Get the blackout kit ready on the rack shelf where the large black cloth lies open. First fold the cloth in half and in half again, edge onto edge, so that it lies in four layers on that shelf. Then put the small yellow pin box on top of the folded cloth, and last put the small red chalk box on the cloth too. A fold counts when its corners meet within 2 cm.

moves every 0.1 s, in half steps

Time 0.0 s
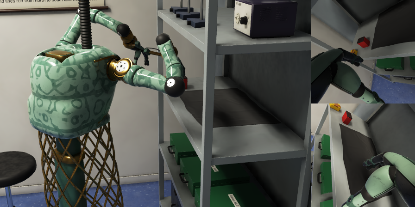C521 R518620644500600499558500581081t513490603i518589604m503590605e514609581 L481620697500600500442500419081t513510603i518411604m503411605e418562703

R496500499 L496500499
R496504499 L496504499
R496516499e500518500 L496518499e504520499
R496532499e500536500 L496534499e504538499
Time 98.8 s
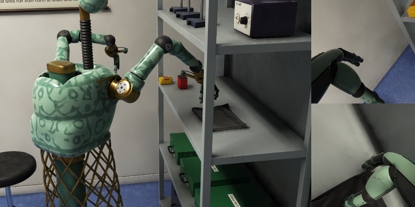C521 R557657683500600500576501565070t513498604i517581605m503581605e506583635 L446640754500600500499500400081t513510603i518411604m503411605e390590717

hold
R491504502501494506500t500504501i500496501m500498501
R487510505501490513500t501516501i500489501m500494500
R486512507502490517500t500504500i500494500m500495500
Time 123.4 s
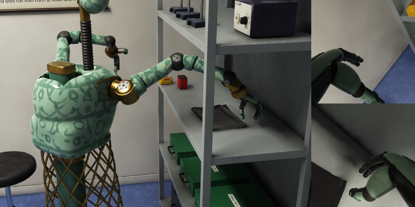C521 R593656628500600507600500508037t513515604i518564605m503564605e519600634 L446642754500600500499500400081t513510603i518411604m503411605e390591718

Re499522502 L496522500e505526503
Re499526502 L497528498e506530501
Re498530499 L497534498e508536502
Re499534497 L497536498e508540502
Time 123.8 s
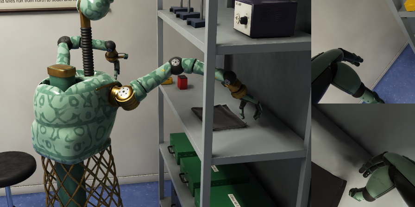C521 R593656628500600507600500508037t513515604i518564605m503564605e518604633 L446649754500600500499500400081t513510603i518411604m503411605e390598718

Re499538497 L497538501e506542501
Re499538497 L497540501e506542501
Re500538496 L497540498e506540501
Re501536494 L497538498e506538501
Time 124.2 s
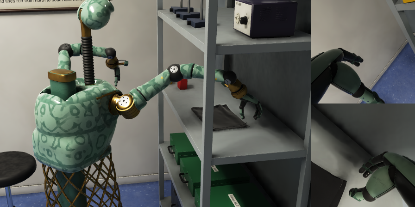C521 R593656628500600507600500508037t513515604i518564605m503564605e517611632 L446657754500600500499500400081t513510603i518411604m503411605e390606718

Re504536493 L497534498e505536503
Re504534493 L497530498e505532503
Re504528493 L496526500e505526503
R497502498 L497520501e507520504
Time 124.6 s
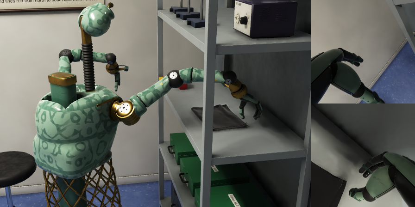C521 R593656628500600507600500508037t513515604i518564605m503564605e517617631 L446664754500600500499500400081t513510603i518411604m503411605e390613718

L498512499e507514504
R496500500 L497506498e506506501
hold
hold
hold
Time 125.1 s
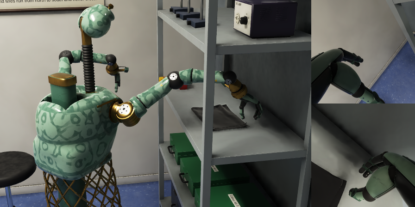C521 R593656628500600507600500507037t513515604i518564605m503564605e517618630 L446665754500600500499500400081t513510603i518411604m503411605e390615718

L512500512502498485500t500499500i500501500m500501500
L528498523502496469500
L533498526503496463500t500494502i500504501m500503500
L531498525503496463500t500499500i500501500m500502500
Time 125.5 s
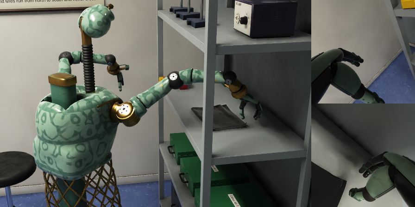C521 R593656628500600507600500507037t513515604i518564605m503564605e517618630 L452664758518598502501501400081t513508604i518413605m503412605e389617719

L531498525503496463500
L531500525503496463500t500501500m500501500
L533500526505496464500
L533500526506496462500t500499501i500501501m500502500
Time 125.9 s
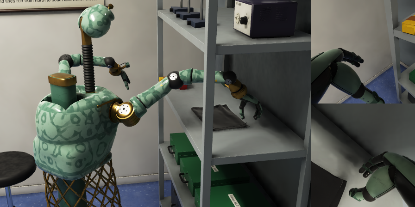C521 R593656628500600507600500507037t513515604i518564605m503564605e517618630 L461664764544590505505503400081t513508604i518413605m504413605e388621721

L531500525504496461500
L531500525503496463500t500498501i500503501m500501500
L533500526503496463500t500495501i500505501m500501500
L534500525503496463500t500498500i500502500m500502500
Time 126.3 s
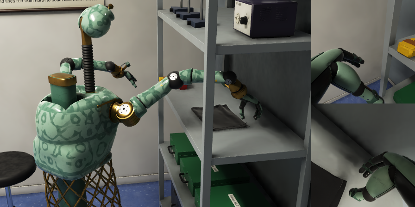C521 R593656628500600507600500507037t513515604i518564605m503564605e517618630 L470663770567574508509503400078t513506605i518417606m504415605e389626724

L534500525503496463500t500495501i500501500
L534502525505496464500t500489502i500505501m500505500
L534502525505496464500t500499500i500501500m500501500
L534502525503496463500t500493501i500506501m500504500
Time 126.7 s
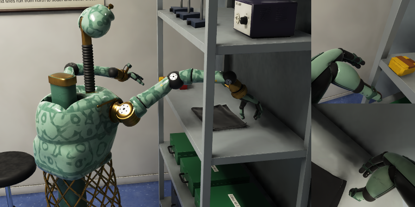C521 R593656628500600507600500507037t513515604i518564605m503564605e517618630 L479663776584553512512503401066t513497606i518420606m504419605e393633727

L534500525503496463500t500506499i500498499m500501500
L534500525504496461500t500496500i500504500m500505500
L536500526504496461500t500504498i500498499m500499500
L532502524504496465500t500497500i500502500m500502500
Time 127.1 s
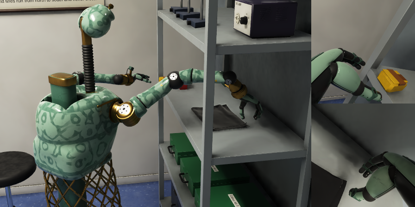C521 R593656628500600507600500507037t513515604i518564605m503564605e517618630 L488662782595527515515501401063t513498606i518422606m504421605e400646729

L517502515501496478500t500505498i500497499m500498500
Lt500503499
hold
hold
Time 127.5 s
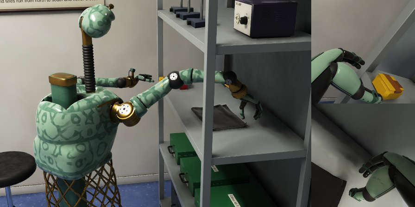C521 R593656628500600507600500508037t513515604i518564605m503564605e517618630 L491662784597517516517500401069t513501604i518420605m504420605e403651729

L497500498t500501500
hold
L511504497t500497500i500503500m500501500
L537508496502500501500t500490501i500507501m500503500
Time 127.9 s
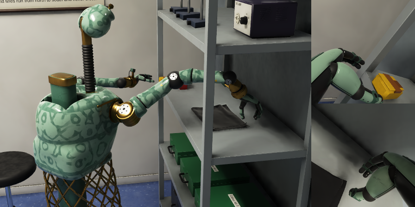C521 R593656628500600506600500508037t513515604i518564605m503564605e517618630 L492663784597517517517500401069t513502604i518420605m504420605e405651728

L552510498t500497500i500503500m500501500
L548508501t500491500i500507500m500504500
L540504503t500503500i500498500m500501500
L534506506
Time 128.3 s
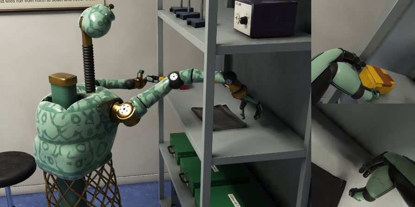C521 R594656628500600506600500507037t513515604i518564605m503564605e517618630 L503664785597518516517500401057t513494605i518426605m504423605e419653724

L524504503
L509498496
hold
hold
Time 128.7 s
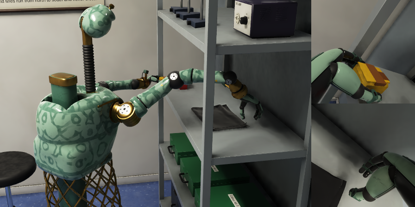C521 R594656628500600507600500508037t513515604i518564605m503564605e517617631 L508665786597518516517500401064t513499605i518422606m504423605e430654717

Lt500501500m500502500
Lt500498500i500503500m500505500
hold
Li500503500m500505500
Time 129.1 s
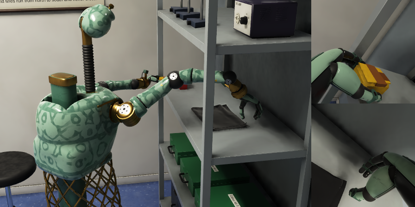C521 R593656628500600506600500508037t513515604i518564605m503564605e517618631 L508665786597518517517500401060t513498605i518424606m504426605e430654717

Lt500498500i500504500m500505500
Lt500498500m500505500
Li500504500m500505500
Lt500498500i500504500m500505500
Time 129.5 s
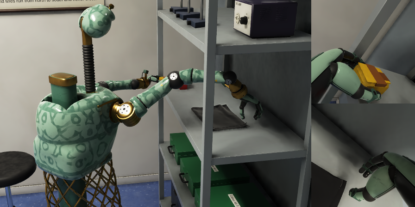C521 R593656628500600507600500507037t513515604i518564605m503564605e517618631 L508665786597518517517501401053t513496605i518428606m504432605e430654717

Lt500498500i500504500m500505500
Li500504500m500505500
Lt500502500i500505500m499500500
Li500505500m500499500
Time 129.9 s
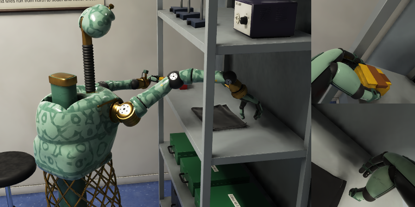C521 R593656628500600507600500508037t513515604i518564605m503564605e517618631 L508665786597518517517501401049t513496605i518434606m503435606e430654717

Li500505500
Lt500502500
Lt500495500i500504499m500503499
Lt500487500i500507499m500505499
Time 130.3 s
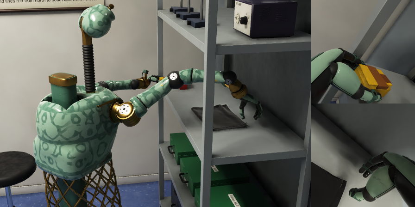C521 R593656628500600507600500507037t513515604i518564605m503564605e517618631 L508665786597518517517501401049t513498605i518437606m504435605e430654717

Lt501479498i500511497m500507498
Lt501481499
Lt501481498i499514497m500508498
L491494492
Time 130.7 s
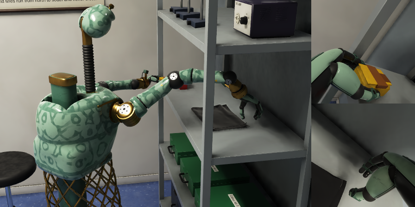C521 R593656628500600506600500507037t513515604i518564605m503564605e517618631 L508665786597518517517500401044t513494605i518438605m503437605e430654717

L489488491
L486480492m500507499
L486474492
L486480492
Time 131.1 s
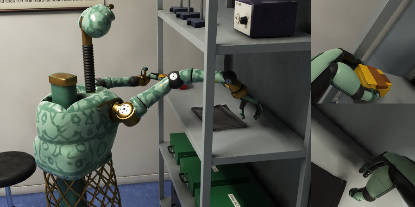C521 R593656628500600507600500508037t513515604i518564605m503564605e517617631 L507660786597518517517500401044t513495605i517438605m503438605e426650720

hold
hold
hold
hold
L492500470500502500500
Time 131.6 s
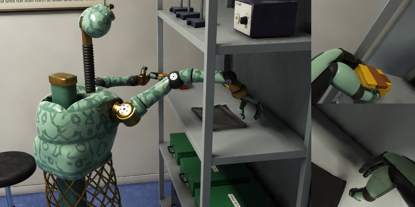C521 R593656628500600506600500507037t513515604i518564605m503564605e517618630 L507660785597518517517501401044t513495605i517438605m503438605e425650721

L489498443498504499500
L489494428498506499500e454498524
L497494417500516500500e463502515
L511498407500524500500e476504509
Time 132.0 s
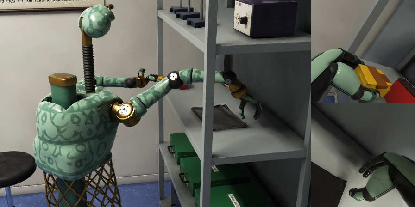C521 R593656628500600507600500507037t513515604i518564605m503564605e517618630 L506659769598518508509500400044t513495605i517438605m503438605e413649726

L518500402500530500500
L522500399500532500500
L522500399500532500500
R488492509500498500500t500497500i500503500m500503500 L523502405500532500500
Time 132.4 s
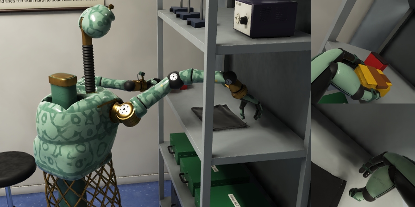C521 R593656628500600506600500508037t513515604i518564605m503564605e517618630 L511659746597518487486500401044t513495605i517438605m503438605e410648727

R469476528 L527504414498528499500
R456468548500494500500t500495500i500504500m500504500 L530510425498522499500
R447470562500486500500m500503500 L530514437500518500500
R443480569500478500500t500496500i500504500m500504500 L525516450500514500500
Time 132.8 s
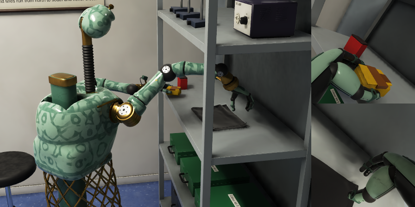C521 R584650640499600506599500515046t513510604i518568605m503568605e509612637 L518662731594518471471500404044t513495605i517438605m503438605e415650725

R441490572498472499500e460484541 L514518469500508500500
R441494577498466499500t500497500i500503500m500503500e459488538 L505516484
R440496578498464499500i500502500m500502500e461490531 L499508495500502500500
R439496580500466500500t500496500i500503500m500503500e463492527 Lt500488500i500508499m500504499
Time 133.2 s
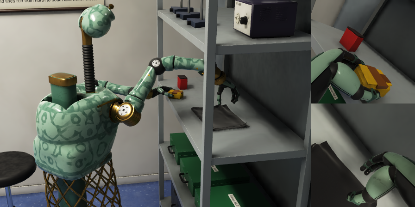C521 R572649657499600504592499539052t512507604i518572605m503572605e499607645 L520665728593518469468500405044t513495605i517438605m503438605e417652724

R437494579500466500500t500497500e465496524 Lt500498500i500501500m500501500
R438494577498464499500t500496500i500504500m500504500e468498523 L498500499t500501500i500499500m500499500
R441496577498464499500e472502521 Lt500502500i500498500m500497500
R442496579500466500500t500497500i500503500m500503500e474504520 Lt500503500i500496500m500496500
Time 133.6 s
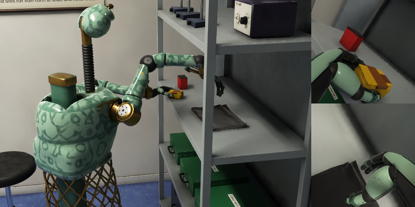C521 R560649674499600502579499562060t512503604i518576605m503576605e490606650 L520665728593518469468500405049t512498605i517436606m503436605e418652724

R440496578500466500500m500502500e477506519 Lt500505500i500491500m500491500
R440496578500464500500t500497500i500503500m500503500e480508518 Lt500509500i500484500m500485500
R440494578500464500500e485512517 Lt500505500i500487500
R440494578499466497500t500496500i500504500m500503500e489510515 L486498501t501500500
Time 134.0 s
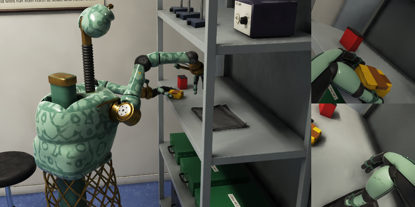C521 R547648692499600501560500580065t512500605i518578605m503578605e484607654 L520665728593518469468500405072t512506605i517421606m503421606e418652724

R439498576498468499500e494504506 L463492508t500496500
R440498571500470500500m500502500e502502501 L442488517
R440498567503476499500e503504502 L425490521
R442502563503480499500e503508506 L416492525
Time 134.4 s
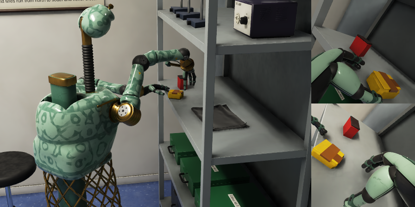C521 R535648708500600500542500591070t512498604i518581605m503580605e482607655 L507663732593518469468500405069t512502605i517420606m503420605e407651728

R442504559502484501500e504510509 L410492526
R443506557500486500500e505512512 L408492527
R444506555500488500500e505516515 L408492527
R453506544502490501500e507516516 L422494522
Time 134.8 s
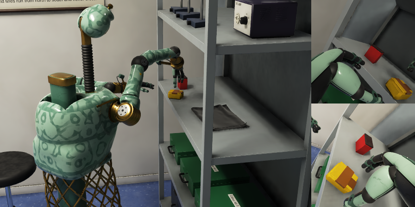C521 R523649721500600499533501595070t512498604i518581605m503581605e481608657 L487661739593517469469500405069t512502605i517420606m503420605e387649729

R476504521 L459498511
hold
hold
R501500494
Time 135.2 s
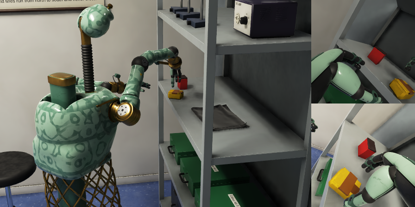C521 R521650723499600500531500595070t512498604i518581605m503581605e481609657 L484661740593518469468500405069t512502605i517420606m503420605e382649728

L499498497
hold
R499500495
R502500492
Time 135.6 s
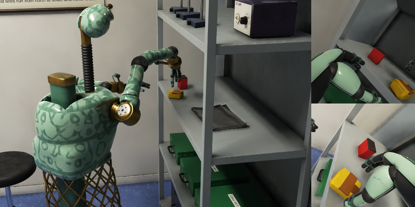C521 R521649723500600500531500595070t512498604i518581605m503581605e481609657 L484661740593517469468500405069t512502605i517420606m503420605e382649728

hold
hold
hold
R498528503t500502500i500498500m500499500
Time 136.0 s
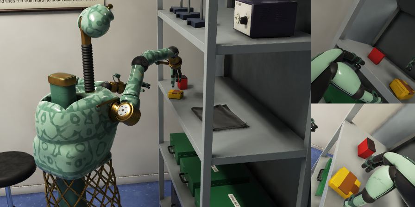C521 R521650723500600500531500595070t512498604i518581605m503581605e481609657 L484661740593518469468500405069t512502605i517420606m503420605e382649728

R499552509501502498500t500505501i500496501m500498500e513514510
R500554507t500502500i500498500e518512506
R501544503t500505500i500496500m500498500e517510503
R499538497t500500499i500500499e513508505
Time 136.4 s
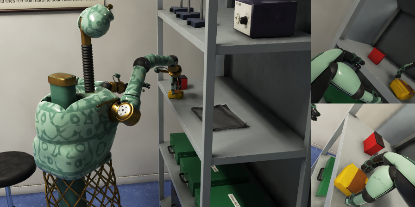C521 R521661725500600500532500595063t512502605i518577605m503578605e483610658 L484661740593518469468500405069t512502605i517420606m503420605e382649728

R499532495t500499500i500501500
R499518495
R500506496
hold
R500500496
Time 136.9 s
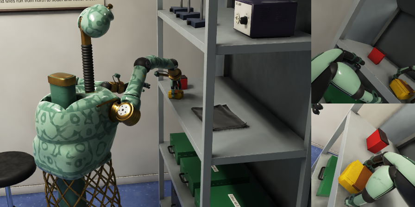C521 R521664725500600500532499595065t512500605i518578605m503578605e484610658 L484661740593518469468500405069t512502605i517420606m503420605e382649728

hold
Rt500503500i500495500m500495500
hold
Rt500503500m500495500
Rt500503500i500495500m500495500
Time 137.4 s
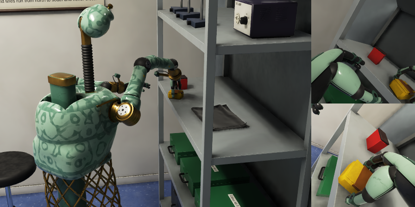C521 R521664725500600500532499595058t512503605i518574605m503573605e484610658 L484661740593518469468500405069t512502605i517420606m503420605e382649728

Rt500503500i500495500m500495500
Rt500503500i500495500m500495500
Rt500503500i500495500m500495500
Rt500504500i500495500m500495500
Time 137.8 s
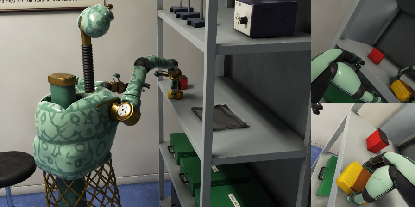C521 R521664725500600500532499595049t512506605i518567605m503567605e484610658 L484661740593518469468500405069t512502605i517420606m503420605e382649728

Ri500495500m500495500
Rt500502500i500498500m500499500
Rt501510499i500494499m500497499
Rt501518498i500490498m500496498
Rt501520498i500489498m500494498
Rt501521497i499487497m500492498
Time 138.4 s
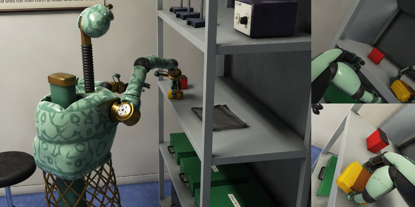C521 R521664725500600500532499595045t513508604i518565605m503566605e484610658 L484661740593518469468500405069t512502605i517420606m503420605e382649728

R500494496i499487498
R500482496
R502468492
R506452485
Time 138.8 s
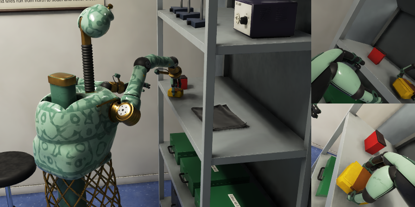C521 R522660725500600501532499595044t513508604i517565605m503565605e484609657 L484661740593518469468500405069t512502605i517420606m503420605e382649728

R507458483
R503480488
hold
R499500497
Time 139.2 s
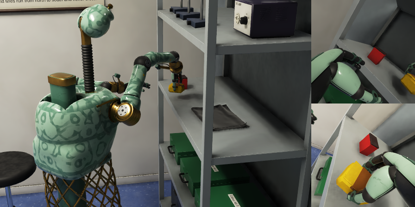C521 R523655723500600501532499595044t513508604i517565605m503565605e484608656 L484661740593518469468500405069t512502605i517420606m503420605e382649728

hold
hold
R520496465500514500500
R543492435499526502500
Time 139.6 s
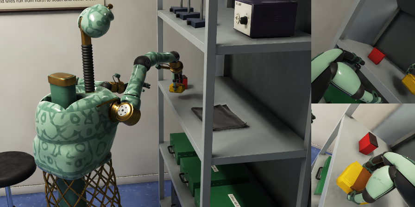C521 R525654721500600500536500593044t513508604i517565605m503565605e484607655 L484661740593518469468500405069t512502605i517420606m503420605e382649728

R553492422499530502500
R556494420500532500500
R558498418500534500500
R560500417498534499500
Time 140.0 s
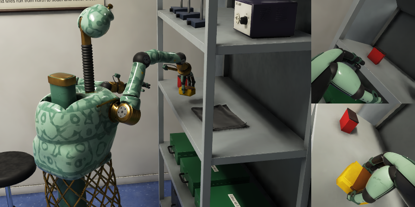C521 R537653704500600501557500582044t513508604i517565605m503565605e484602648 L484661739593518469468500405069t512502605i517420606m503420605e382649728

R561502415498532499500
R561502415500532500500 L499500497
R562502414500534500500t500520497e517502494
R562502414498534499500
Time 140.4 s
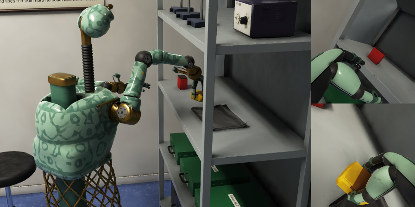C521 R550653686500600501575500566044t513508604i517565605m503565605e486600643 L484661739593518469468500405069t512502605i517420606m503420605e382649728

R561502415498534499500
R561502415498534499500
R561502415498534499500
R561502415498534499500
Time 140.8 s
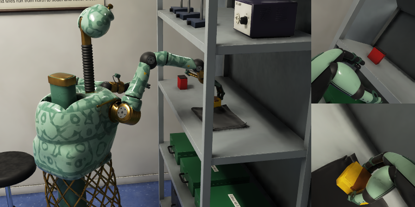C521 R563653668500600501589500545044t512508604i517565605m503565605e492600640 L484661739593518469468500405069t512502605i517420606m503420605e382649728

R559502419498530499500
R555506426498528499500
R549510432498524499500
R544514440498518499500
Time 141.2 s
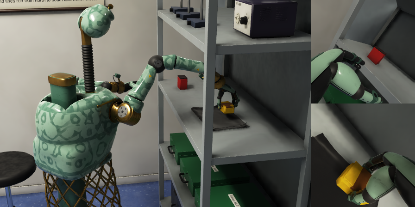C521 R576655652499600500597501525044t512508604i517565605m503565605e500603636 L484661739593518469468500405069t512502605i517420606m503420605e382649728

R540516444498514499500
R537516450499512497500
R521510468499508497500
hold
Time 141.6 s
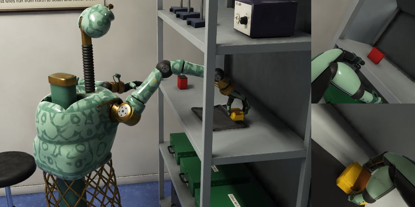C521 R584658642500600500599500517044t512508604i517565605m503565605e507607633 L485661739593518469468500405069t512502605i517420606m503420605e382649728

hold
hold
hold
hold
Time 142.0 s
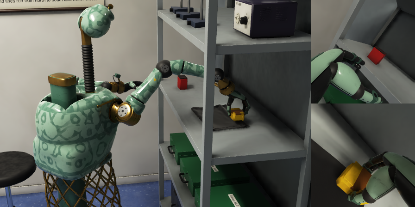C521 R584658642500600500599500517044t512508604i517565605m503565605e506607633 L484661739593518469468500405069t512502605i517420606m503420605e382649728

R497500501
R496498502
hold
hold
hold
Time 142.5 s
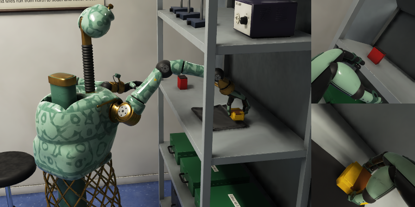C521 R583658642500600500599500517044t512508604i517565605m503565605e506607633 L484661739593518469468500405069t512502605i517420606m503420605e382649728

R498502499
R499506497
R499510497
R500510496
